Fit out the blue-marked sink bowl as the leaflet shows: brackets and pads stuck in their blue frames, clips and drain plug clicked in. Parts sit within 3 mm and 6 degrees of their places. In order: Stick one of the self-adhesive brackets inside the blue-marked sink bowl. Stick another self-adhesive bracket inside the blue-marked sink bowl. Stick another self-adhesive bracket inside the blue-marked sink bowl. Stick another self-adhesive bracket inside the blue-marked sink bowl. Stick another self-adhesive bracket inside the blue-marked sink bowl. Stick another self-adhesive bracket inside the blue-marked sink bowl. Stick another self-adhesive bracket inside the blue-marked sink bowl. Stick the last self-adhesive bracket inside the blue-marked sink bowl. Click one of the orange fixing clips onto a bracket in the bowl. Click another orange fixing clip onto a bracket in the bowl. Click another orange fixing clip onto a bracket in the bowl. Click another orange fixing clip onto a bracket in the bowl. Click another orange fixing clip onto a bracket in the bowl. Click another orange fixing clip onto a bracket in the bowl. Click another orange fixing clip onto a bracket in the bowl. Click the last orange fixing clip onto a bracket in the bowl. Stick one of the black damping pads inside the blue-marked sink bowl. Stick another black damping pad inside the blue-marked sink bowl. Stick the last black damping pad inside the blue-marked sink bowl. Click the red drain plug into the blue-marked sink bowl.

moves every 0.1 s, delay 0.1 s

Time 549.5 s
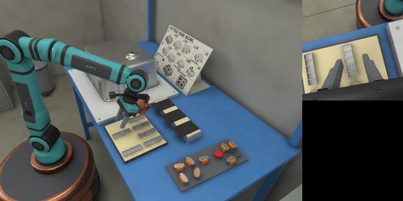C539 R462689436460589478451499587042

R498514496
hold
R499502499500500500500
hold
R499499500
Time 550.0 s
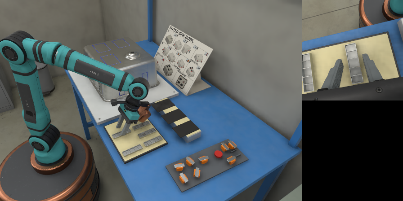C539 R462694434460588477450500586042

hold
hold
R500502501
R500504501
R500506501
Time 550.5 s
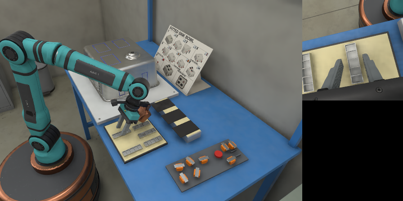C539 R462694434460588477450500586042

R500506500
R499505500
R499504499
hold
hold
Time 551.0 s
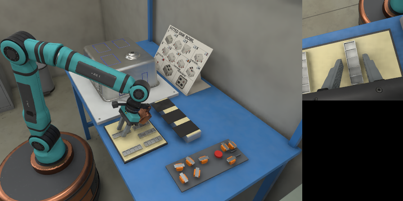C539 R463697434460588477450500586042

hold
R499499500500500500460
R499499500500500500460
R499499500500500500463
hold
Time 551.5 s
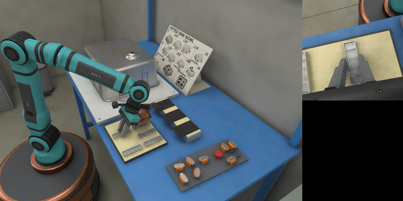C539 R463697434459588477450500586025

R499497500
R499493500
R498489501
R498486500
R499485500
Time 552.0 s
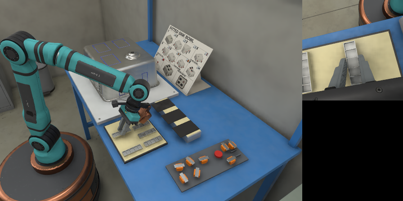C539 R463694434460588477450500586025

R499486500
R499490500
hold
R499497500
hold
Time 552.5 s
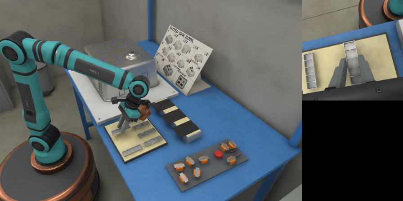C539 R463691434459588477450500586025

hold
R499490501
R500482503501498498500
R504476508503494495500
R508476513505490492500
R512482518507486489500
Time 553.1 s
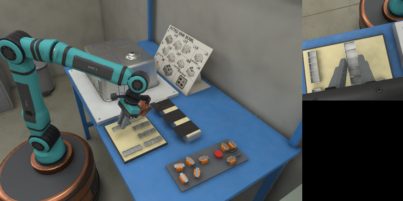C539 R464685437465591477445500583025

R514488521509485488500
R515493523511484487500
R515495523511484488500
R516496524512483488500
R516496526512483489500
